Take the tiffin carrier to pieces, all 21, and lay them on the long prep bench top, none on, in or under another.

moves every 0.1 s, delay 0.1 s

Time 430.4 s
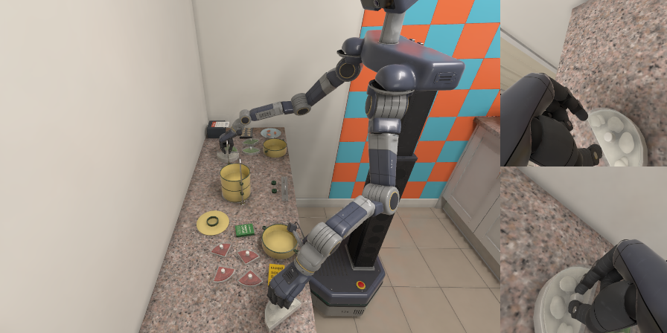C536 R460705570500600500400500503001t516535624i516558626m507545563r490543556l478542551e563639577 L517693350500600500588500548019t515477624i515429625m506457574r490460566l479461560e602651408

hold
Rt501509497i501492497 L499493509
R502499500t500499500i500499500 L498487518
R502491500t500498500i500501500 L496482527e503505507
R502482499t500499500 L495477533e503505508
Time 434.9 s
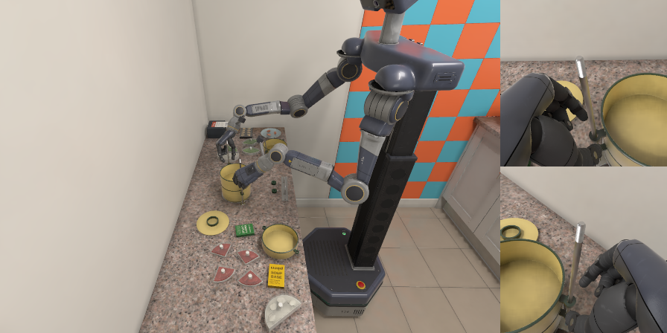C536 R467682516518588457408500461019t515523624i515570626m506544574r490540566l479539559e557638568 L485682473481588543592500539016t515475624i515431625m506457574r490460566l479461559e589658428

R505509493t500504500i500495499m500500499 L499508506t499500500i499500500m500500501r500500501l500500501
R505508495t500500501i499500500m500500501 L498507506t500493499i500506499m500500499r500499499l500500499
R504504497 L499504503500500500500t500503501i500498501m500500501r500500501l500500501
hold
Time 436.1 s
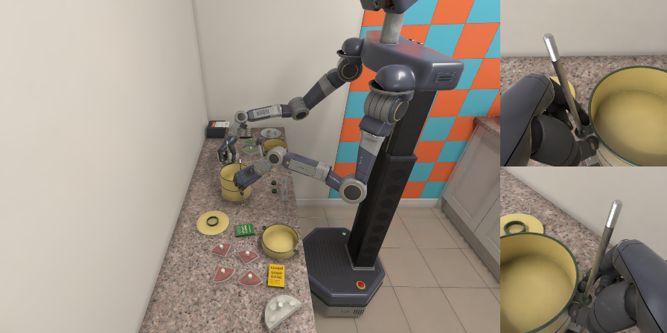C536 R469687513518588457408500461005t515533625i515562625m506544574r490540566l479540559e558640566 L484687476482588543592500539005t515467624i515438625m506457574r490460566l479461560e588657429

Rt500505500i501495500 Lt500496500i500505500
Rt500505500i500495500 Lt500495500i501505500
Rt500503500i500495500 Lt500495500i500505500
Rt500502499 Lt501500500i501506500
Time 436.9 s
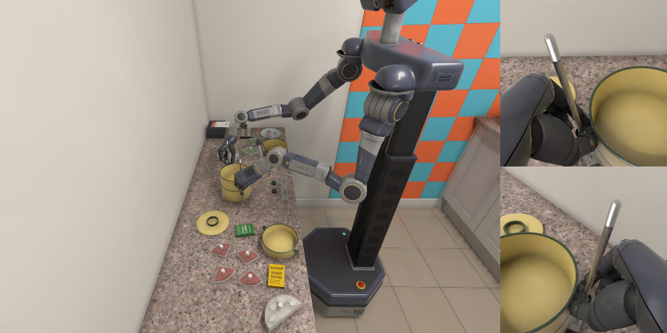C536 R469687513518588457408500461000t515537624i516557625m506544572r490540564l479540557e558640566 L484687476482588543592500539000t515463624i516443625m507457573r490460564l479461558e588658429

R502492500t501516494i503485494m500500497r500500497l501501498 L502492501i503518493m500500497r500500497l501499497
R502490500499499500500t501518493i503482493m500500497l501501498e497496504 L502489501t501482493m500500497r500500497
R502490499m500500497r500500497l500500498 L501489501t499483493i502519492m500500497r500500497l500500498
R501490500m500500497l500500498 L501490501m500500497r500500497l500500498
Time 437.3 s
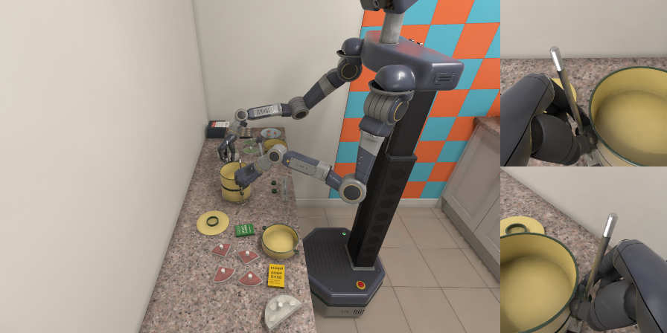C536 R469684513519588457408500461000t516538624i516557626m506544569r490540561l479540555e558639567 L484683476482588543592500539000t516462624i516442626m507457569r490460561l479460555e587657429

R501489500m500500497r500501497l500500498 L501491500
R501489499 L501490500m500500497r500499497l500499498
R502491499m500500497r500501498l500501498 L502490500
R502494500 Lm500500497l500499498
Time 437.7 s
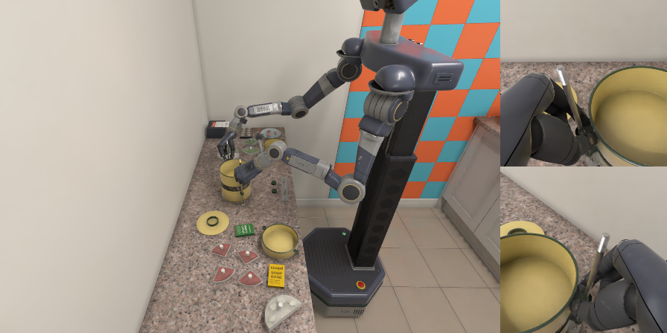C536 R469680513519588457408500461000t516538624i516557626m507544565r490541558l479541552e558639568 L485679476481588543592500539000t516462624i516442626m507456566r490459558l479460553e586657428

hold
Ri504481492m500501498r499501499l500501499 Lm500499498r500499499l500499499
L501499500
R501498499 L501498500
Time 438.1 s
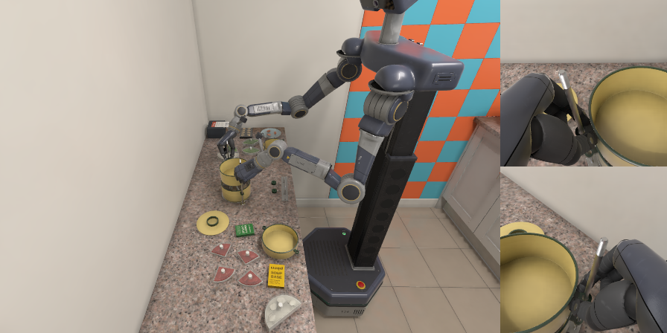C536 R469679513518588457408500461000t518538624i519558626m507545563r490542557l478542551e558639568 L485679476482588543592500539000t516462624i516443626m507456564r490459557l478459551e586657428

R502492497t498518493i501481492r500501499 L501492501m500499499r499499499
R503486497 L501486501
R504483497 L501483501
R503482498 L501483501e489494493
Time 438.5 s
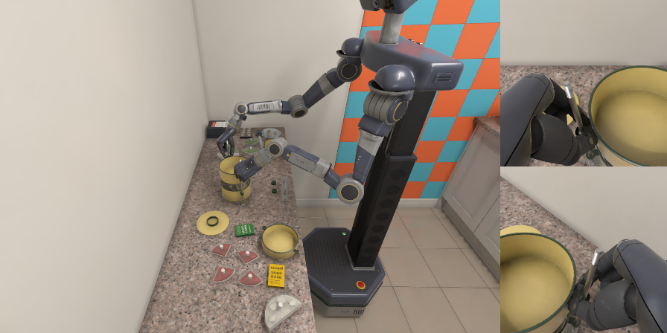C536 R469675513518588457408500461000t518538624i518557626m507545562r490543556l478542551e557638569 L485675476482588543592500539000t516462624i516443626m507455563r490458556l478458551e584656427

R502482498 L501482501
R502482498 L500482501
R503482498 L500482502
R503482498 L500482502
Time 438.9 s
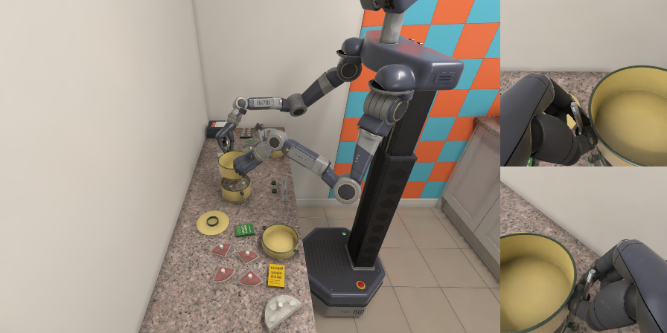C536 R469667513518588457408500461000t518538624i518557626m507545562r490543556l478542551e556636570 L484667476482588543592500539000t516462624i516443625m507454563r490458556l478458551e580654425

R503482498 L500482502
R502482497 L501481502
R502483498 L501481501
R503483498 L501481501
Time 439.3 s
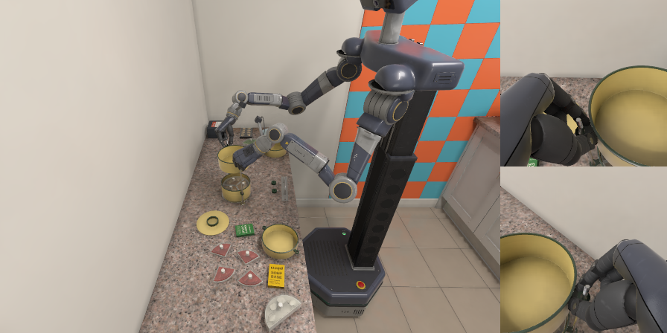C536 R469661513518588457408500461000t518538624i518557626m507545562r490543556l478542551e555635571 L484660476481588543592500539000t516462624i516443625m507454563r490458556l478458551e577653424

R503482499 L501481501
R502481498e493491504 L501481501
R502481498 L501481501
R503482499 L501482501e487491495
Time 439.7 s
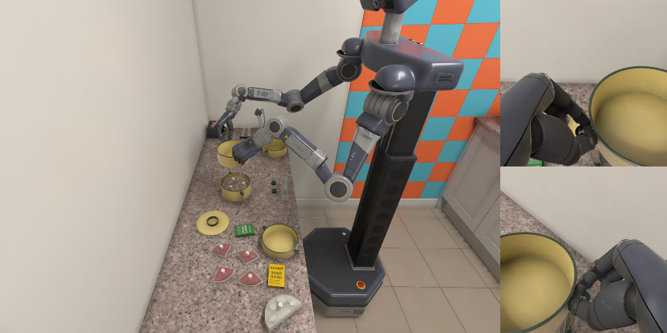C536 R469652513518588457408500461000t518538624i518557626m507545562r490543556l478542551e552631572 L484652476482588543592500539000t516462624i516443625m507454563r490458556l478458551e571650423

R503484499 L500484501
R503487499t497517493 L501488501
R503492499 L501493501
hold
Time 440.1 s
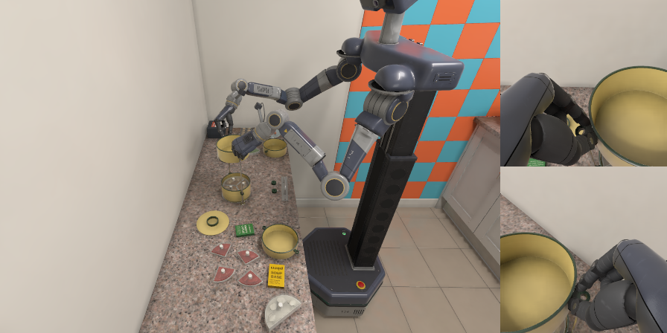C536 R469647513518588457408500461000t518538624i518558626m507545562r490543556l478542551e551630573 L484647476482588543592500539000t516462624i516443625m507454563r490458556l478458551e568647422

L501498501
R502499499
hold
Le501503507
Lt499483494i503519492r500499500e503507515
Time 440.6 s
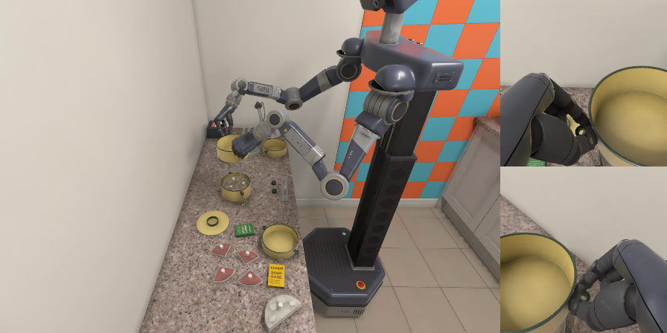C536 R469647513518588457408500461000t517538624i518557626m507545562r490543556l478542551e551629573 L484647476482588543592500539000t516462624i516443625m507454563r490458556l478458551e568648423

Le504508518
Le504507518
R504499499 L502499501e504506517
R510499502 L508499504e506506515
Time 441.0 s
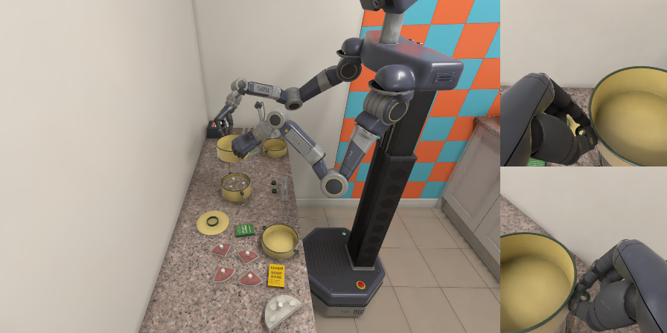C536 R469647513518588457408500461000t517538624i518557626m507545562r490543556l478542551e552630573 L484647476482588543592500539000t515462624i516443625m507454563r490457556l478458551e570651430

R516499505 L515499507
R521499507 L519499509
R523499508 L521499509
R523500507 L521499509
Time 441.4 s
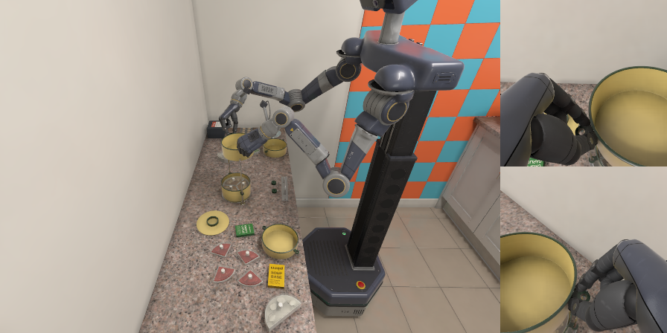C536 R477647516518588456408500461000t517538624i518557626m507545562r490543556l478542551e557634576 L492646479482588543592500539000t515462624i516443625m507454563r490457556l478458551e575654434

R522500507 L521500509
R522500507 L522500510
R523500507 L522500509
R524500506 L523501508
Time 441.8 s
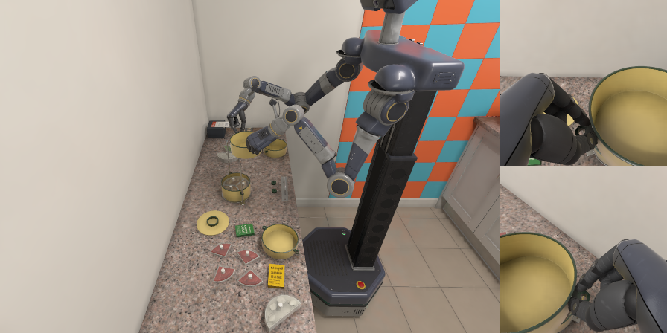C536 R486647520518588456408500461000t517538624i518557626m507545562r490543556l478542551e564639578 L501647483481588543592500539000t515462624i516443625m507454563r490457556l478458551e580656436

R524502504 L523503506
R523505500 L523505503500500500500
R522507496500498500500e514509501 L523508499500499500500
R520510491500497500500 L522510494501499500500
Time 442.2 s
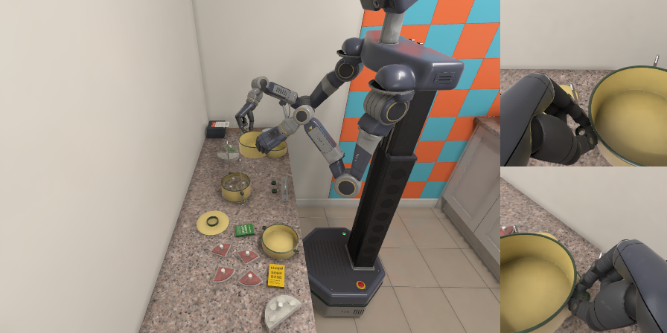C536 R494648521518588457408499461000t517538624i518557626m507545562r490543556l478542551e569643579 L509648484481588543592500540000t515462624i516443625m507454563r490457556l478458551e586658437

R518512488500497499500 L520512491501499500500
R515513484500497499500 L515512487500499500500
R511513481 L512512484500499500500
R509513479499497500500 L509514482500498500500
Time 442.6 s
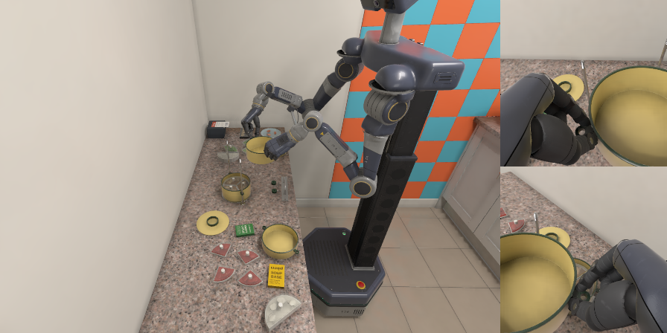C536 R501654515519588458409500458000t517538624i518557626m507545562r490543556l478542551e575648576 L517654478480588543591500542000t515462624i516443625m507454563r490457556l478458551e606661442

R508513479499497500500 L508515482500498500500
R507514479500497500500 L509514482
R508514479500497500500 L509514482500498501500
R508515479 L509514482
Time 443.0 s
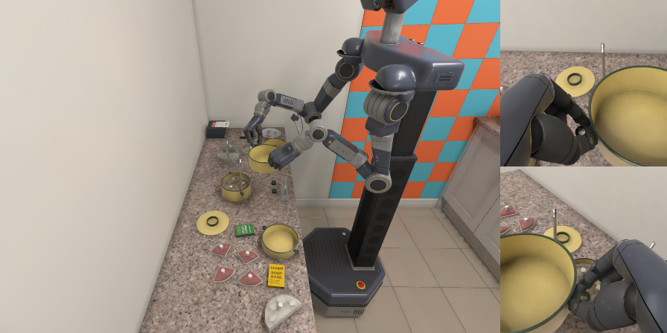C536 R503661506521588458411500455000t517538624i518557626m507545562r490543556l478542551e577650573 L521661470479588542589500545000t515462624i516443625m507454563r490457556l478458551e620659448

R508516479500497500500i502480491 L509514482500498500500
R507515480 L509514483
R508515479499497499500 L509514484500499501500
R510515477499496499500t492520493i496482492 L509514484501498501500
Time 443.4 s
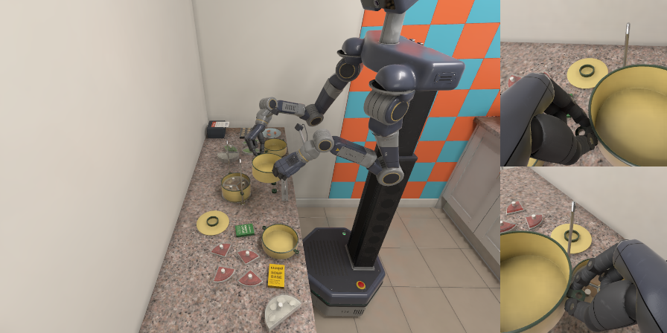C536 R505667499521589459411500454001t521534625i525555625m507545562r490543556l478542551e578652569 L525667462478589541588500548000t515463624i516444625m507455563r490457556l478458551e631656454

R511515476499496500500i495485493 L508514484
R510514477499496500500 L508514484500499500500
R508514478t498521492i499485494 L508514484500498500500
R507513479500497500500 L508515483
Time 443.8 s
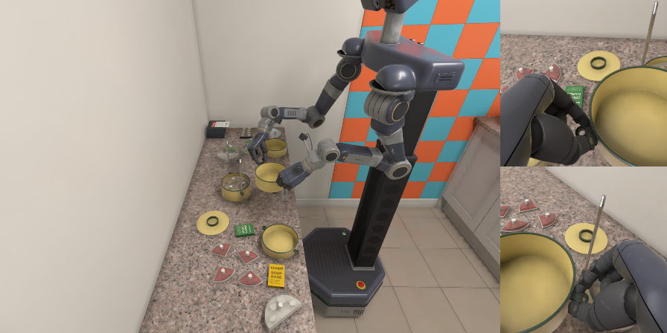C536 R508673490523588459413500451000t516535625i519555625m507545562r490543556l478542551e579653567 L527673455477588541587500550000t515463624i516443625m507455563r490457556l478458551e635653457

R507513479500497500500t500521492e495499497 L509515483500499500500
R507514480500498500500i503482493 L509514482500498500500
R507514481500498500500t502517494i503484494r500501500 L508514483500498501500
R507514482t501515494i502486494 L508515484500498500500
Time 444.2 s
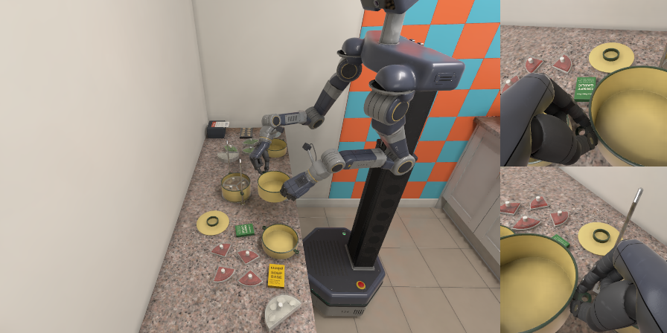C536 R510679481525588460415500448000t514537624i516556625m507545562r490543556l478542551e578653565 L531679447476588540585500553000t515463624i516443625m507455563r490457556l478458551e639651461

R507515483500498500500t501517493i503484493 L507514485
R506517485t501519493i503482493 L506515487500499500500
R504517488499499501500 L505517490
R503518492499499501500 L503517494
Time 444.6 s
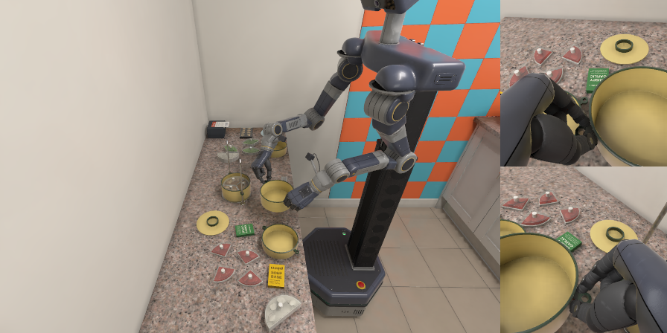C536 R512687474526588460416500446000t515537624i516556625m507545562r490543556l478542551e577654561 L533688440475588539584499555000t515462624i516443625m507455563r490457556l478458551e641649462

R502518495500499500500 L502517497
R502517497 L501517499500500501500
R501516499 L501516501
R501516500 L501515502
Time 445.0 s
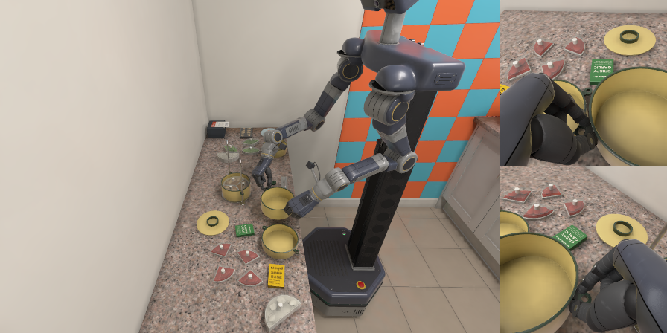C536 R512696472526588461416500445000t515537624i516556625m507545562r490543556l478542551e578654560 L534695439474588539584500555000t515462624i516443625m507455563r490457556l478458551e642649462

R501516501 L501515502
R502514501 L501514501
R501511500 L500512501
R501506500 L501506501
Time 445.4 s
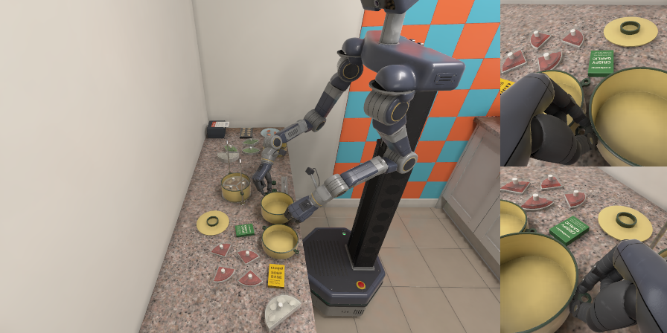C536 R512702472526588461416500445000t515537624i516556625m507545562r490543556l478542551e579654560 L534702439474588539584500555000t515462624i516443625m507455563r490457556l478458551e641649461

L501501501500500500500
hold
hold
R501501500 L501500501
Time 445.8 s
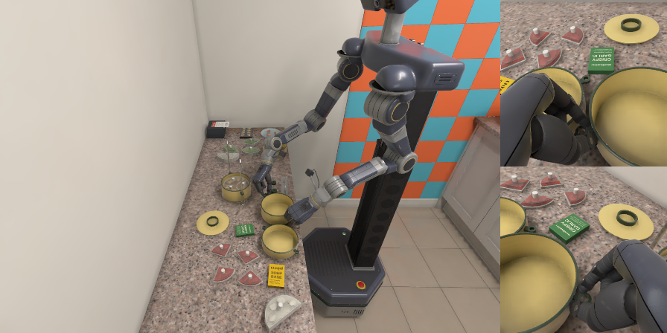C536 R512703472526588461416500445000t515537624i516556625m507545562r490543556l478542551e579655559 L534702439474588539583500555000t515462624i516443625m507455563r490457556l478458551e641649461

R501502500 L501502501
R501503500 L501504501
R501503500 L501504501
R501503500 L501503500
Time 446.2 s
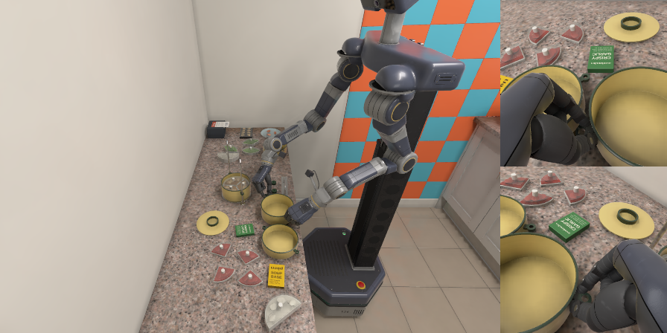C536 R512704472526588461416500445000t515537624i516556625m507545562r490543556l478542551e579655559 L534704439475588539583500555000t515462624i516443625m507455563r490457556l478458551e641649461

R502503500 L500503500t498482493
hold
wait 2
Rt501510497i502491497 L501500502t499491497i501509497
Rt499500500i500500501 Lt500499500i500500501
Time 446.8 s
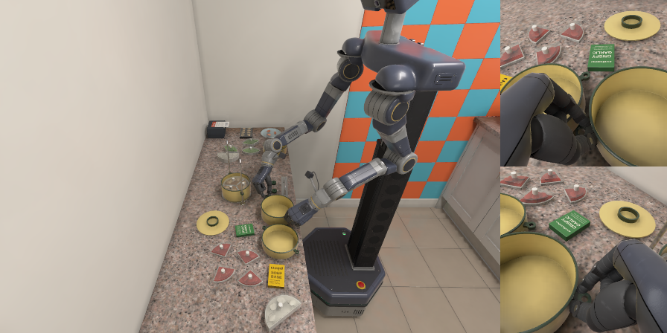C536 R513705472526588461416500445000t515536625i516556625m507545562r490543556l478542551e579655559 L534705439474588539583500555000t515463624i516443625m507455563r490457556l478458551e641650461

Rt500499500i500502500 Lt500502500i500498500
R501500500t500497500i500503500 Lt500503500i500498500
Rt500497500i499503499 Lt500504500i500497499
Rt500493499i499508499m500500502r500499502l500499501 Lt500509500i499492500m500500502r500501502l500501501
Rt500490499i499514499m500497504r500500504l501497503 Lt500514499i499487499m500502506r500500504l500501503
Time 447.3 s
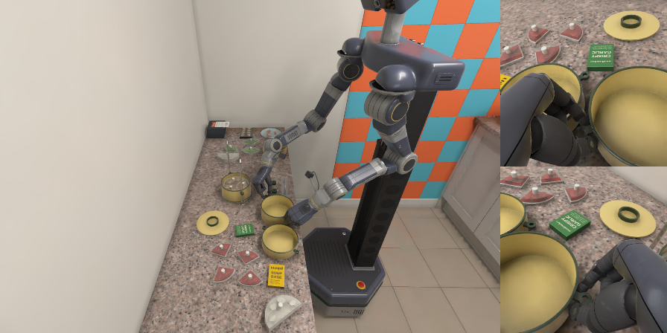C536 R513705472526588461416500445006t515532625i515561625m507545563r490543556l478542551e579655559 L534705439474588539584500555006t514468625i516439625m507455563r490457556l478459551e641650461

Rt500492500i499514500m500500505r500499504l500499504 L501500500t501514499i499486499m500501505r500501504l500501503
Ri500506500m500498505r500497504l500499503 Lt501506500i500493500m499501507r500503504l501502506
Ri500499500m500500506r500497504l500501504 Lt500500501i500500501m499500506r500502504l500500503
R499495502i500497500m500500506r500499504l501499504 L502496498t500497501i500504501r500502504l500499503
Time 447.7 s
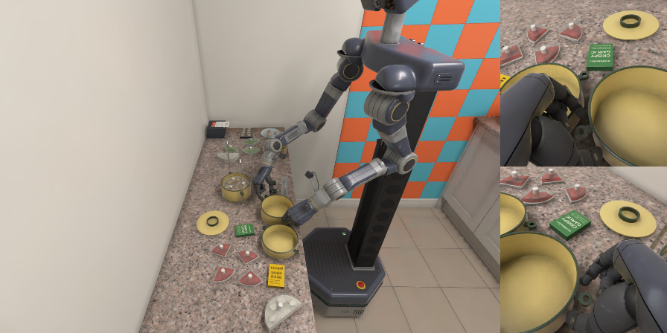C536 R513705472526588461417500445018t515524625i515572625m507543570r490540562l478540555e579655559 L534705439474588539584500555022t515479624i515427625m506456571r490460562l478461557e641650461

R497487506r500501503l501499504 L504489496r500500502l500500502
R494481509500499501500r500500502e496496507 L505484494m500500502r500500502l501501503
R493478511501498502500r500500502e492495508 L507481492l501501502
R490480512503495503500 L507480491r500500502
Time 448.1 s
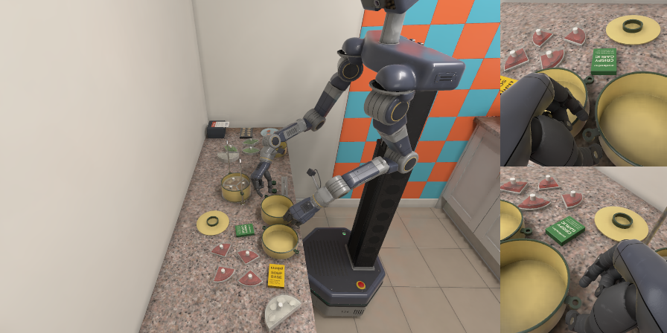C536 R510698476525589462417499444018t515524625i515570625m507544573r490540565l479539559e577653562 L536699436474588539584500555018t515477625i515430626m506457574r490460565l479461560e642649461

R487484513505490506500 L507480491
R485487513506488508500i500499500m499500501 L506481492
R485489512507487508500 L506485494
R485490511507487508500 L504490496
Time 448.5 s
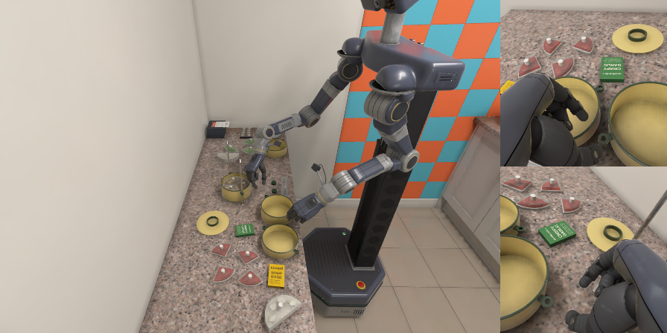C536 R503692482521594474428497430018t515524625i515570625m506543574r490540566l479539559e570649564 L538691433474588539584500555018t515477625i515430626m506457574r490460566l479461560e643648462

R485491511507487509500
R485492511507486509500t500501500 L501498500
R485491511507486508500
R485491512507487508500
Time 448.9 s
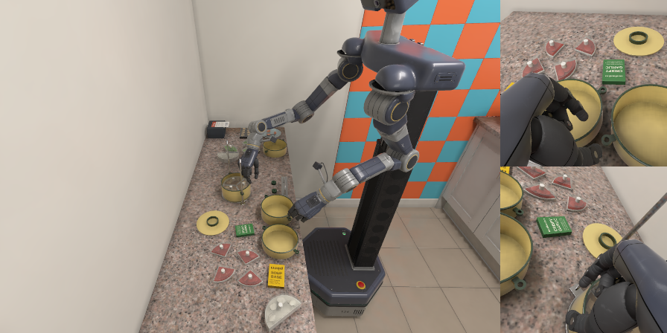C536 R496689487513598486443496418017t515524625i515570625m506543574r490540566l479539559e564645565 L538690433474588539584500555018t515477625i515430626m506457574r490460566l479461560e643648462

R485492512507487509500
R485497510506488508500t500503499i500498500
R486506508505491506500t501509498i501492499m500500498r500500498l500500499
R489513506503494504500t500503500i500499500m501500500r499500500l500500501
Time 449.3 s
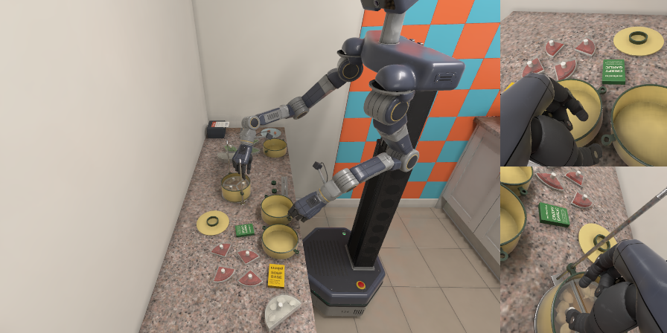C536 R488688492502600499461500408013t515528624i515568625m506543574r490540566l479539559e556638565 L538690433474588539584500555018t515477625i515430626m506457574r490460566l479461560e643648462

R493515503t501507499i501494499m500500499r500500499l500500499 L501500500
R496512501t499496501i499502501m500500501r500500501l500500501
R499506501500500501500t500496501
hold
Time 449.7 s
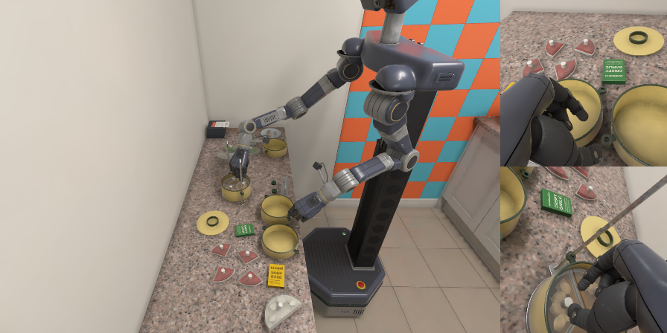C536 R485693493501600500463500407009t515530624i515566625m506543573r490540566l479539559e555638563 L538690433474588539584500555018t515477625i515430626m506457574r490460566l479461560e643648462

Ri500501500
Rt500499500
R501501500
R501506500
R500509500i500499500
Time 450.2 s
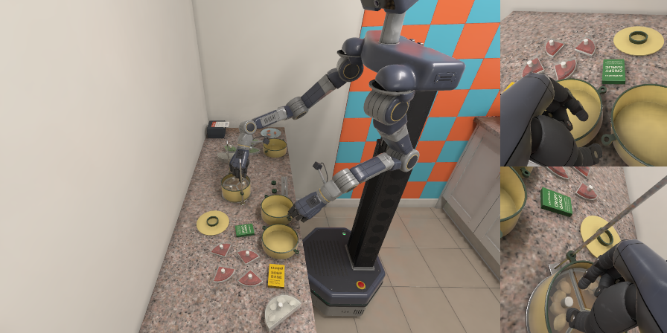C536 R485694493500600500463500407014t515526625i515568626m506543574r490540566l479539560e556638562 L538690433474588539584500555018t515477625i515430626m506457574r490460566l479461560e643648462

R501510500500501500500
R501510500t500501500
R501509500
R501507501
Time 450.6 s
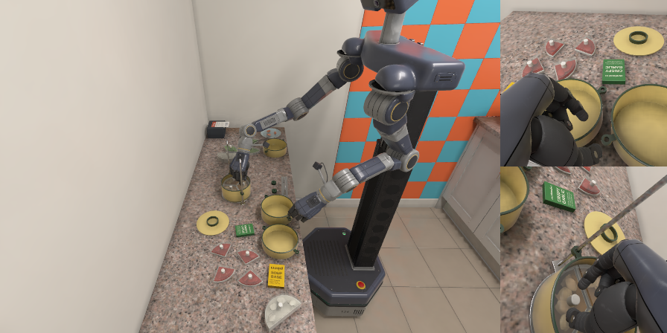C536 R485699493500600500463500407013t515526625i515567626m506543574r490540566l479539560e556639561 L538690433474588539584500555018t515477625i515430626m506457574r490460566l479461560e643648462

hold
hold
Rt500505500i500495500
Rt500506500i500494500
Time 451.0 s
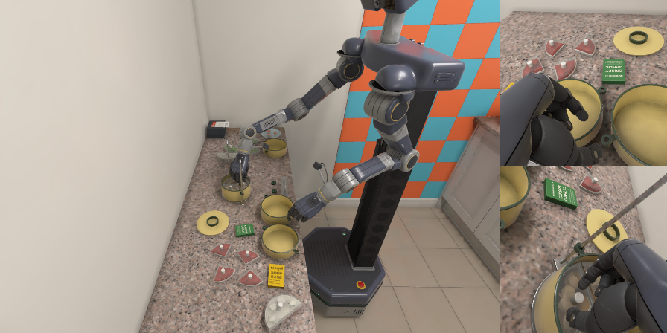C536 R485700493500600500462500407012t515528625i515566626m506543574r490540566l479539560e556639561 L538690433474588539584500555018t515477625i515430626m506457574r490460566l479461560e643648462

Ri500494500
Rt500505500i501493500
Rt500505500i501494500
Rt500505500i501493500
